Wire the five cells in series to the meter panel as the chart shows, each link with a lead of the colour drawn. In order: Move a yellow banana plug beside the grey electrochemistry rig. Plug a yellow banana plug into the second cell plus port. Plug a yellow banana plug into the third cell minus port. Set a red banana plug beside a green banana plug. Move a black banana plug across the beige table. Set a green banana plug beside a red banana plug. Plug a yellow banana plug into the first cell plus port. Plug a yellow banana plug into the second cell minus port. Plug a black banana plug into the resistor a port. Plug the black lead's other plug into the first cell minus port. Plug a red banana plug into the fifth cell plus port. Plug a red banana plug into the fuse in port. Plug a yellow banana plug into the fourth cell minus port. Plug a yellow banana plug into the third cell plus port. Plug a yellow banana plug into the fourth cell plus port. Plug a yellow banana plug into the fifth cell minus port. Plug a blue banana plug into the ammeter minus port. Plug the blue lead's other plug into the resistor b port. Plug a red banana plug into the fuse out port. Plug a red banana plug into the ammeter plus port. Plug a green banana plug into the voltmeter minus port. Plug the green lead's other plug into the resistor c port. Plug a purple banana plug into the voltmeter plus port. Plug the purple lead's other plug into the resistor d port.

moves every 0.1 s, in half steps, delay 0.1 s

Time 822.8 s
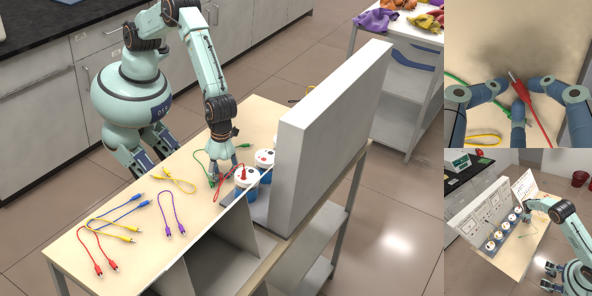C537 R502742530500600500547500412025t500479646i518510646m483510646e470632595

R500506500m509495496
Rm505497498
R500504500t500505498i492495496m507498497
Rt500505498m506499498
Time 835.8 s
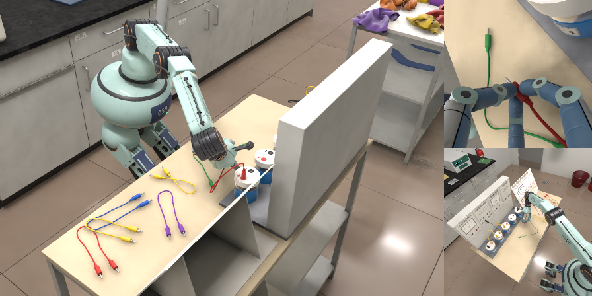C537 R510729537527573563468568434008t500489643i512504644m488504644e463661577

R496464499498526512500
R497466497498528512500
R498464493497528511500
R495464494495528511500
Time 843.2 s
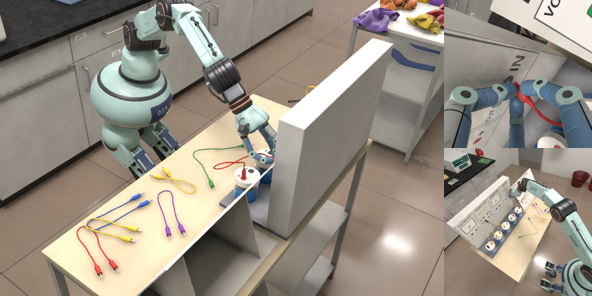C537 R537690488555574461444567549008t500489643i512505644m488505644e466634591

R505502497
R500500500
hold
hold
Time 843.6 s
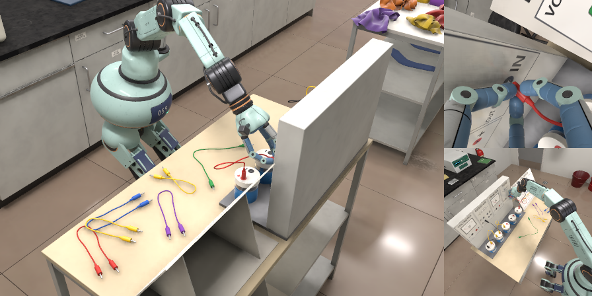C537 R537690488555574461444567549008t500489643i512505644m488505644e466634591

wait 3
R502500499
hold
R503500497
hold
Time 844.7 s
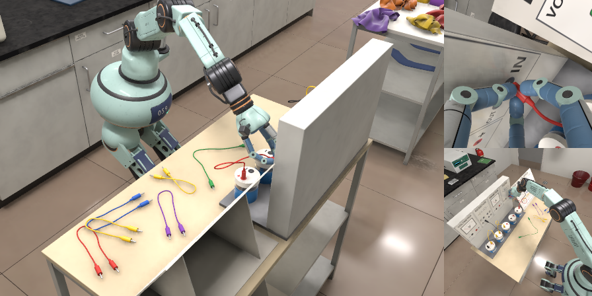C537 R538690488555574461444567549008t500489643i512505644m488505644e466635590

hold
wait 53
R502500501497500497500
R499500502494500492500
R496502505491500487500t500498501i496500498m504500498
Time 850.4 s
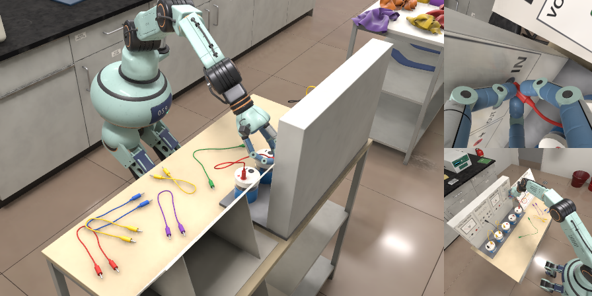C537 R538690488556572460445569548008t500489643i512505644m488505644e466633592

R494504506489500482500t500494503i501503501m499503501
R494506506486500479500t500492503i504505502m496505502
R492508506484500476500t500493503i504506502m495506503
R493508502484500476500i504506502m495504502
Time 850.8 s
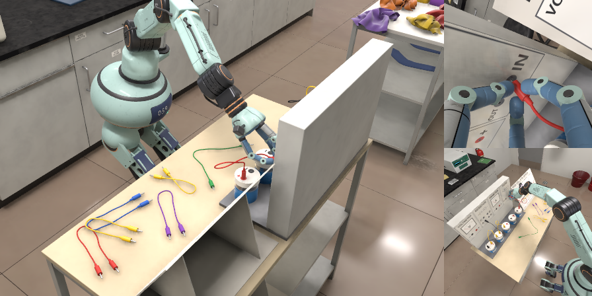C537 R537690489566560454456580541016t500483646i515507646m486507645e463627595

R496506499482500476500m498502501
R500508500484500478500i501500500m499500500
R500508500485500481500
R501504498488500484500
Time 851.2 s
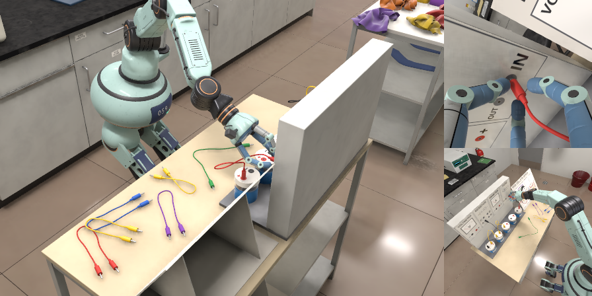C537 R537691489574542448470590531024t500481647i518511647m483510647e462627595

R499502498493500489500
R499502498495500494500
R500500500
hold
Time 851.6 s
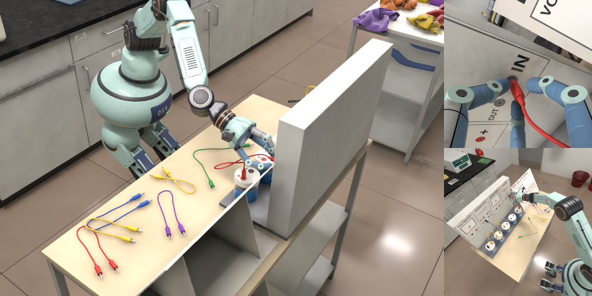C537 R537692489576535446476594526023t500481647i517510646m483510647e462628594

hold
Rt500501500m501500500
R502498499t500505498i494497498m506497498
Rt500504500i496498500m504498500
R502500499t500506498i493496497m507496497
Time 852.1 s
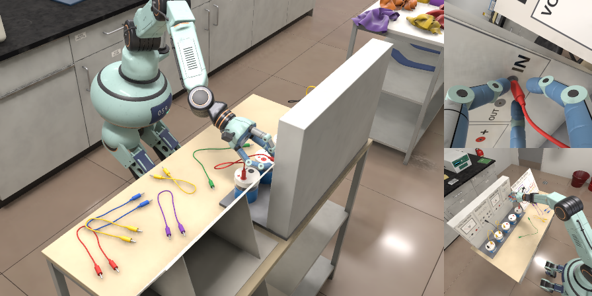C537 R537691488577534446476594526018t500483646i515509646m486509646e462628594

R502500501t500512495i486492492m514492492
Rt500502499i498499499m502498499
Rt500504498i494497498m506497498
Rt500509496i488494494m512493494
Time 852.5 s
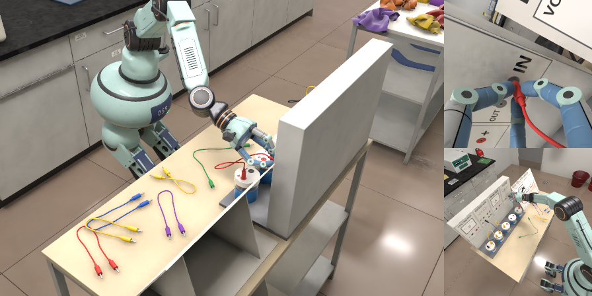C537 R537691488577534446476594526010t500487645i512507645m489506645e463628594

Rt500514492i482490488m519490488
Rt500517491i479488486m521488485
Rt500517490i478488485m522488484
hold
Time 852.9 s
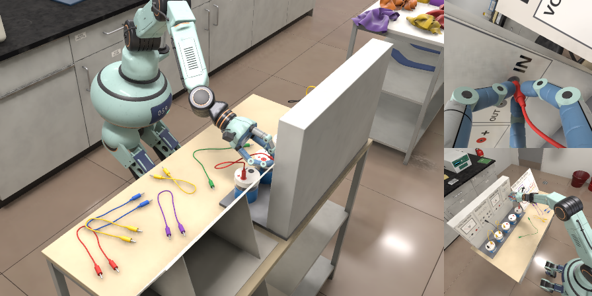C537 R537691489577534446476594526007t500488645i511506644m490505645e463628594

hold
R502502501
R502502499
R505500497
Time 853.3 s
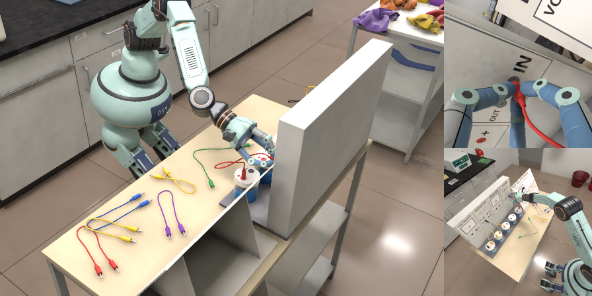C537 R537691488577534446476594526007t500489644i511506644m490505645e463628594

R506500495
R507502496
R508502494
R510502495
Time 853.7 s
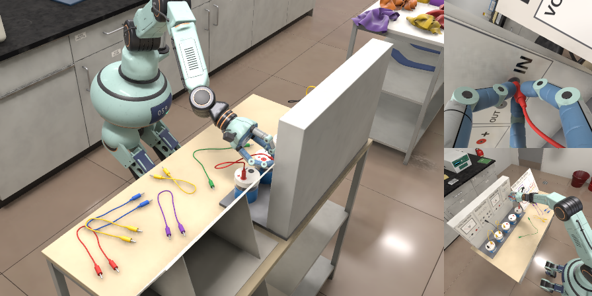C537 R538691488577534446476594526007t500489644i511506644m490506645e463629594

R510502495
R512502493
R512500493
R512500493t500515492i478488485m522488484
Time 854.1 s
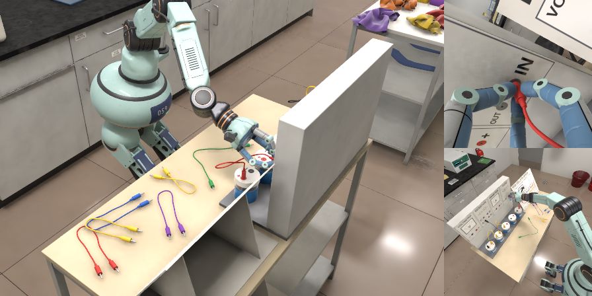C537 R539691487576535446476594526007t500489644i511506644m490506645e463629593

R512502493
R512502493
R512502493
R512502493
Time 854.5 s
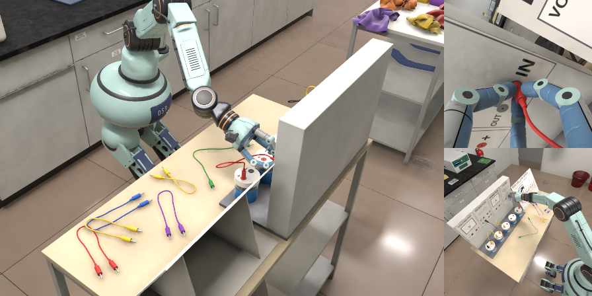C537 R539691487576535446476594526007t500490644i510507644m490506644e463630593

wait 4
R508504494
R507502498
R504502499
hold
hold
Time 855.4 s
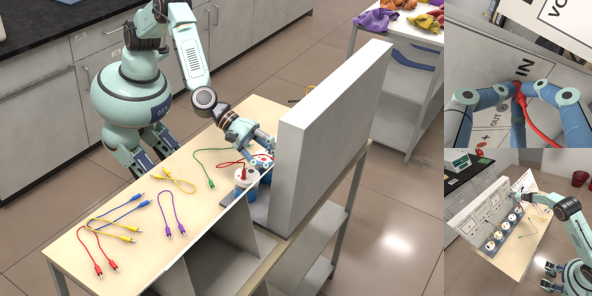C537 R539691487576534446476594526007t500489644i511506644m490506644e463629593

Rt500514492i477488483m523489483
R504502499
R502502501
R499500502
R499500504
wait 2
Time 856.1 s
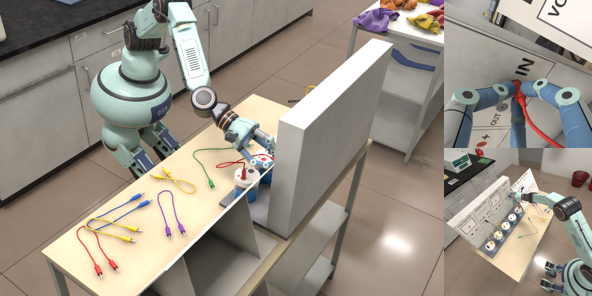C537 R539691487577534446476594526007t500489644i511506645m490506644e463629594

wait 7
R500500500
hold
hold
hold
Rt500509496i485493491m515493491
Rt500501499i497499499m503499499
Rt500498500i501501500m499501500
Rt500496500i503502500m497502500
Rt500494500i505503500m495503500
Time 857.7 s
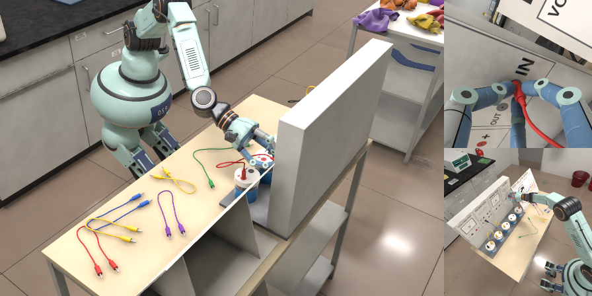C537 R539691488577534446476594526012t500486645i513507645m488507645e463629593

Rt500492501i506504501m493504501
Ri505503501
Rt500497501
Rt500498501
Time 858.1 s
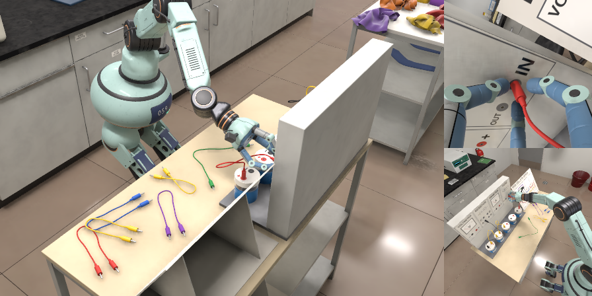C537 R539691488577534446476594526026t500480646i519511646m481511646e463629593

Ri501500501
Rt500497502
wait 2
R491496503502502501500t500496502
R479490508502504501500
R461474519501504502500t500499500
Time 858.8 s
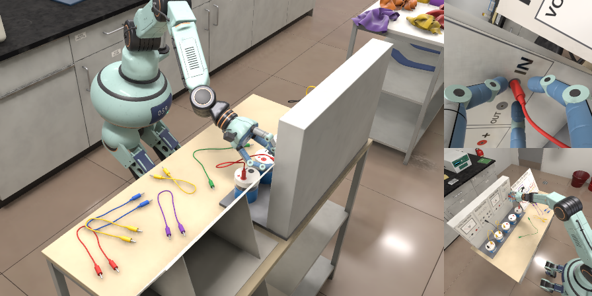C537 R536690488576535445476593527029t500476648i519511647m481511646e462627595

R451460529499502504500t500501499
R454460528491492510500t500502499
R464472522485484516500
R469486518482478518500
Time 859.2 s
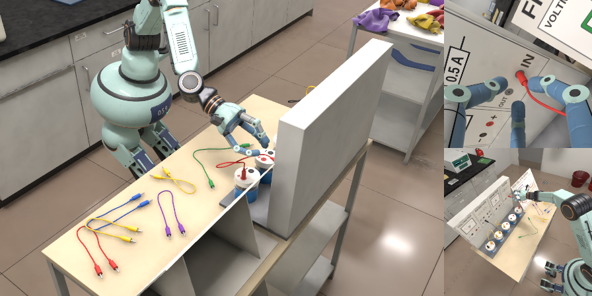C537 R527683494576537446469593520028t500478647i519511647m481511646e457618601

R474490517483478516500
R484494510490486512500
hold
R500500500
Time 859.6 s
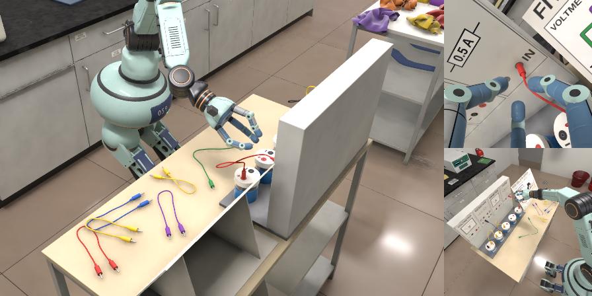C537 R524681497578539451460591508028t500478647i519511647m481511646e455616602

hold
R498498501500498500500t500503500i497499500m502498501
R486494510492490506500t500505499i494497498m504497499
R471490518485482514500t500502500i498499500m502499501
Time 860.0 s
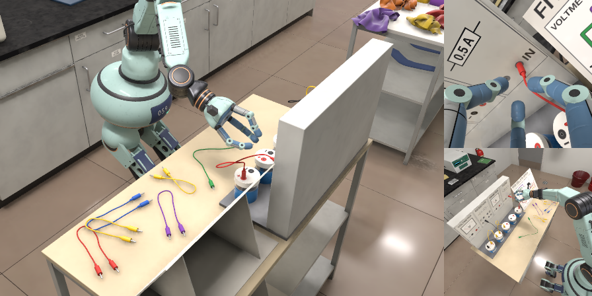C537 R522681498579539453458591505023t500480647i517510647m483510647e454616602

R464490522482478518500t500506498i493496497m506497497
R466492521482476518500t500499500i501500500m500500501
R467492519482476518500i501501500
R468492517484476518500i503502502
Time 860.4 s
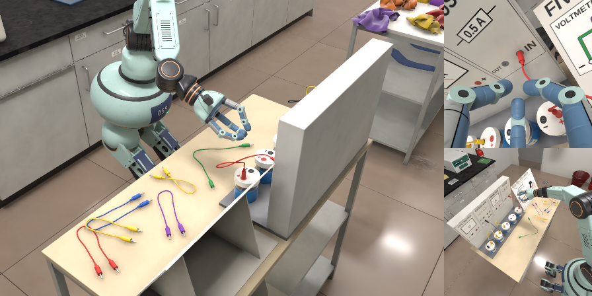C537 R515679503581544460447584485019t500482646i515508645m485509646e450613604

R467494519484474518500
R467494519484474518500
R467498519484474518500
R468502517486474519500
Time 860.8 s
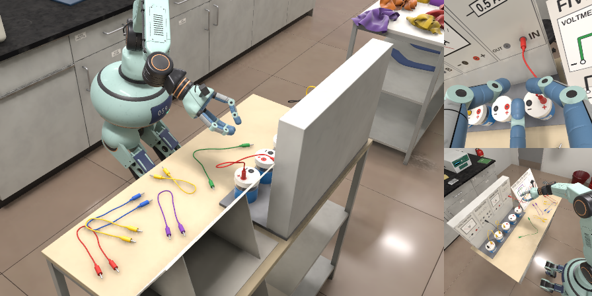C537 R508678507581551470441573465022t500481646i517510647m484509647e447611605

R466506517487474517500
R464508516488474517500
R468512517488474517500
R469514518488472517500
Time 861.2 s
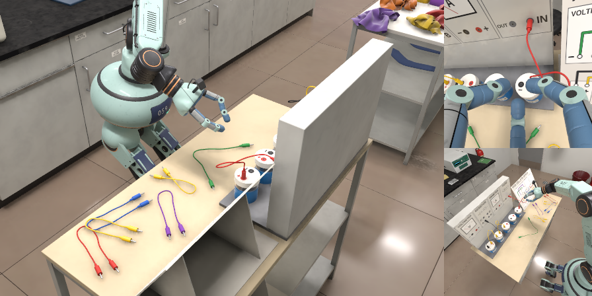C537 R500680511578559480441560447022t500481646i517510647m484509647e445611604

R469516518490472518500
R468518517492472519500
R466518515492472519500
R468518515492472519500
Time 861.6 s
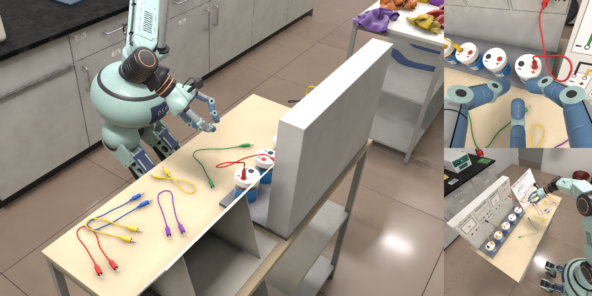C537 R493684515573568491446548431022t500481646i517510647m484509647e443612602

R470518516495470517500
R473518515495470517500
R473520513495470517500
R473520513495470517500
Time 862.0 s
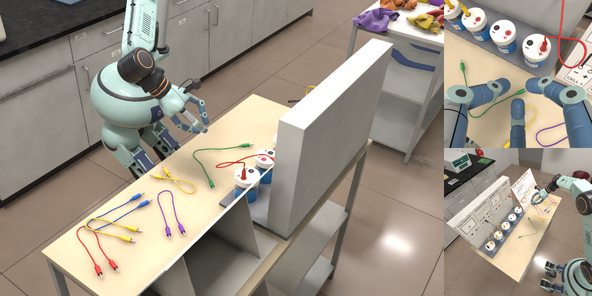C537 R487689519564577503458539418022t500481646i517510647m484509647e443614600

R473520513497470516500
R476522511497468516500
R480524511497468516500
R483524509499470516500
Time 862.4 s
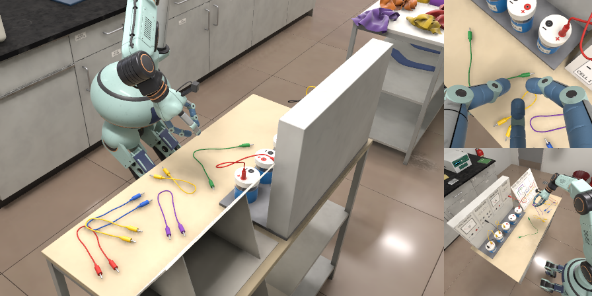C537 R481694522553584515474532409022t500481646i517510647m484509647e443617596

R481524509502470515500
R481526507502470515500
R481528507502470515500
R481530509504470516500
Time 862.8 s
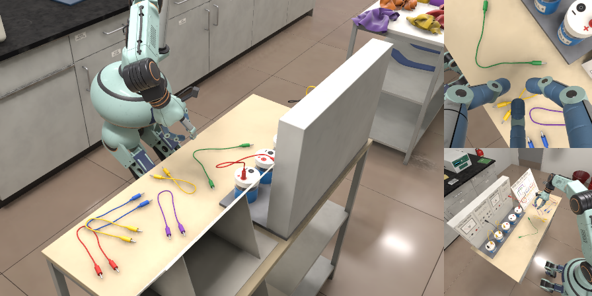C537 R476699524538589526492531405022t500481646i517510647m484509647e445622592

R481530507505470516500
R484532505506468514500
R483534507506468514500
R483534509506470514500
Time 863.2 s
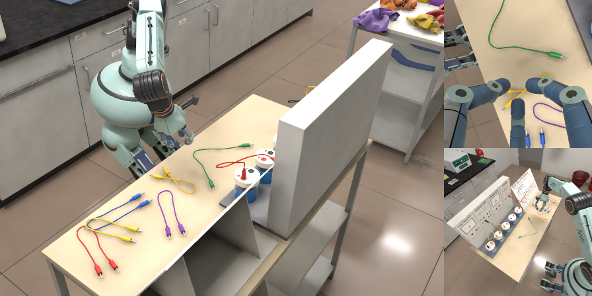C537 R472706526521591537510535407022t500481646i517510647m484509647e447629587

R483534509508472515500
R483532509510472516500
R484534510509470517500
R487532509510470516500
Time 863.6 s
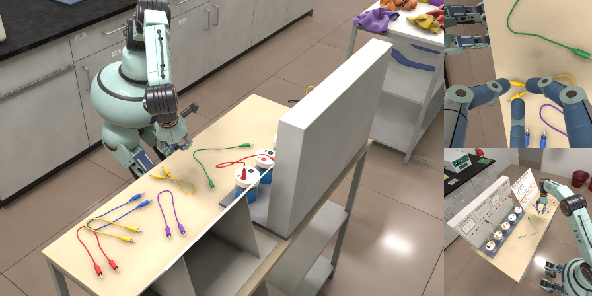C537 R467713528502589545525543413022t500481646i516510647m484509647e451636583

R488532507512472516500
R488536505514472517500
R490536505512472516500
R491534508514472517500
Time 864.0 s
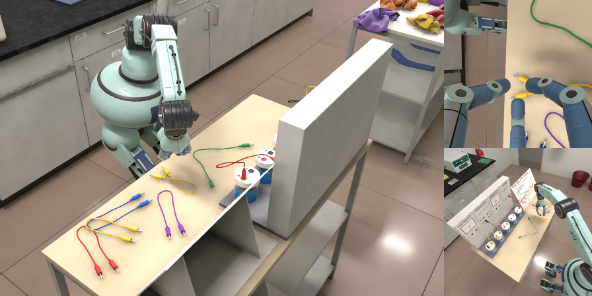C537 R464721530481584551537554425022t500481646i517510647m484509647e455646579

R491534508514474517500
R490536505514476517500
R488542505514478515500
R490546505515484513500
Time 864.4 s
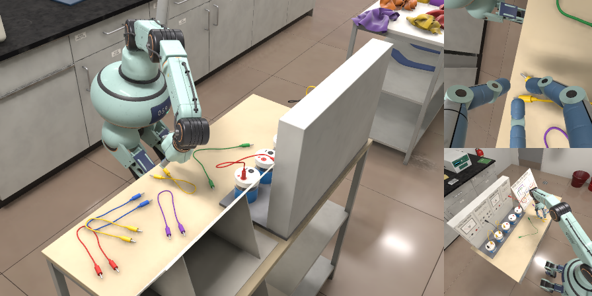C537 R461728531462575554543566439022t500481646i517510647m484509647e460658577

R490540505510492509500
R493530504505498504500
R497516503504500501500
hold
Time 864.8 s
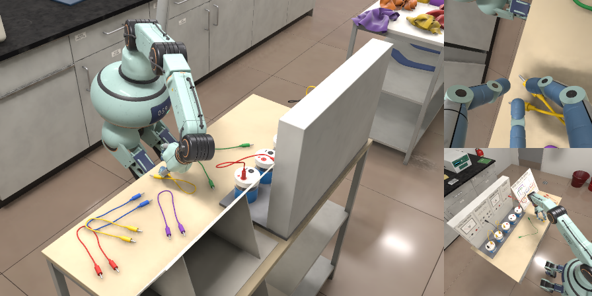C537 R460735532458570557542571444022t500481646i517510647m484509647e461665575

hold
hold
R501510504
R502522507
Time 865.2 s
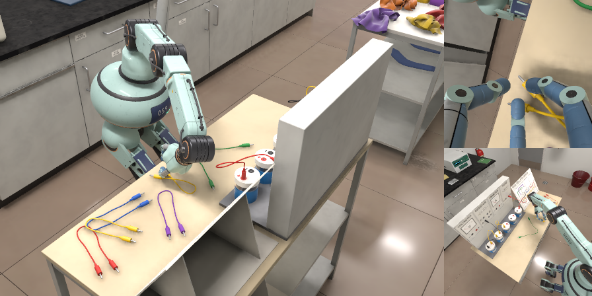C537 R460736533457570557542571444022t500481646i517510647m484509647e461665575

R501520504
R499516502
R500512500
R499510502
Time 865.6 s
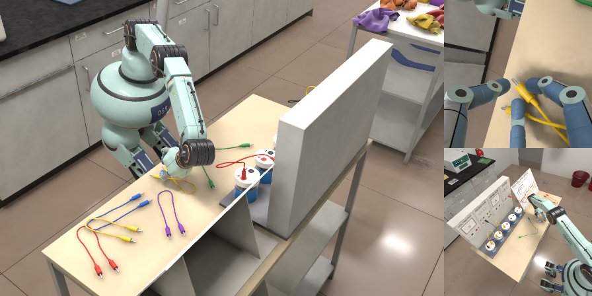C537 R460739533457570557542571444021t500481646i517510647m485508647e461667575

R499510502m499502500
R498510501
R498508499m497503500
R498508499m496505501
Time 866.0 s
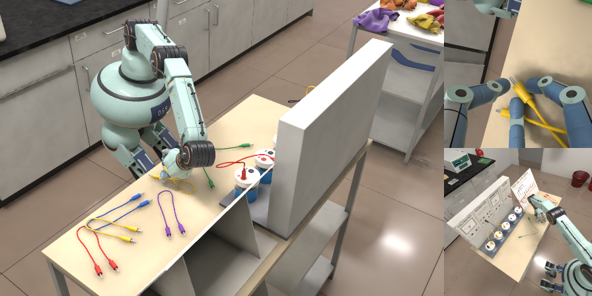C537 R460740533457570557542571444019t500481646i516510647m486505645e461667575

R500510500m495506502
R499510502m495508503
R498510501m494509504
R498510501502500501500m494511504
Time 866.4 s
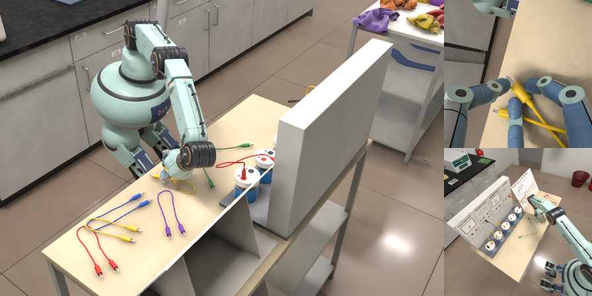C537 R460741533457570557542571444018t500481646i516508647m486504644e461668575

Ri501502500m493512505
hold
Rm494510503
Ri502504501m494510503
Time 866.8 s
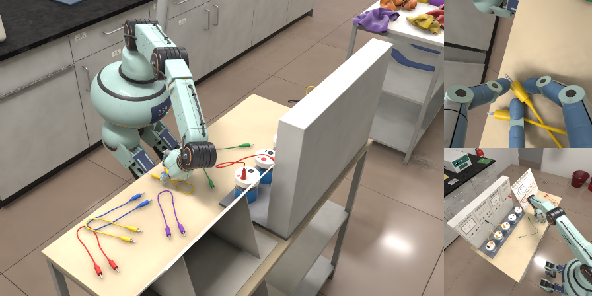C537 R460741533456570557542571444020t500481646i516508646m484507646e462668575

Rm494511503
Ri502504501
Ri501503501m497506502
Rt500503499i497499499m503500499
Rt500506498i492497497m508497497
Rt500508496i490496495m510496495
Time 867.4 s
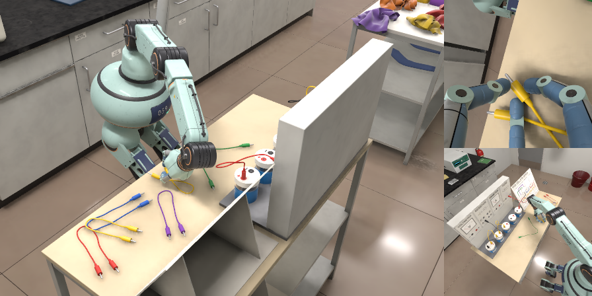C537 R460742533457570557542571444015t500483646i514507645m487505645e462668575

Rt500507497i491496496m509497496
R498504501
hold
Ri492498497
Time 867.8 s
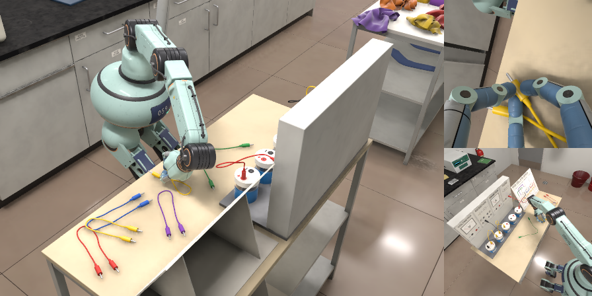C537 R460742533457570557542572444006t500489643i512505644m490502643e461669575

Rt500502500
Rm506500498
R498504499
Rt500503499i492498497m507500498
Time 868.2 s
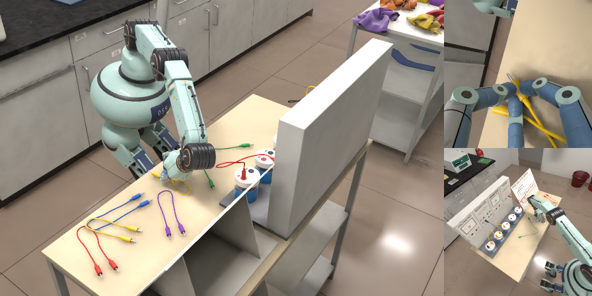C537 R460742533457570557542572444006t500489644i511504644m490502643e461669575

Ri492498497m507500498
hold
Ri491498496
R499502502t500503499m507500497
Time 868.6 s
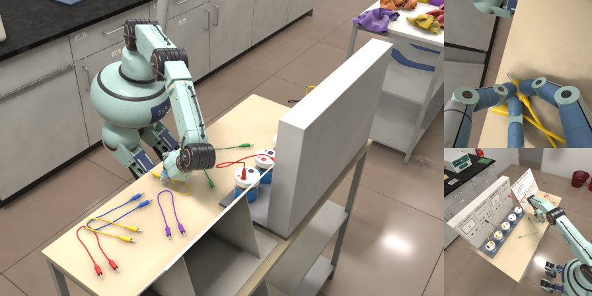C537 R460742533457570557542572444005t500490644i512504644m491501644e461669575

hold
hold
Rt500503499
hold
R503502503i491497496m508499497
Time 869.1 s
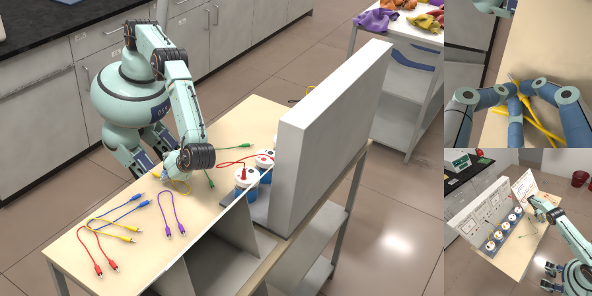C537 R460742533457570557542572444005t500490644i511504644m491502644e461669575

R505502504
R508502507i491497496
R510500509t500504498
R512500510i491497496
